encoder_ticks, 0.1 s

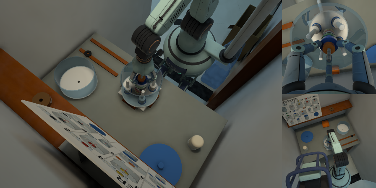R joints 7 -5 118 2 55 -53, 346 -38 152, 0 0 -100, 70 71 0, 47, tips 0 -31 146, 27 16 147, -27 16 147. Torso joints 155. Base. Camera 713 192 916, -36 -22 -91, -62 79 6
2123,1993,3395,2068,2675,1446,47,0,-31,146,27,16,147,-27,16,147,155,0,0,2048

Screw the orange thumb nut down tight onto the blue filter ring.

2124,1993,3394,2069,2676,1135,47,0,-32,147,27,15,147,-27,16,147,155,0,0,2048
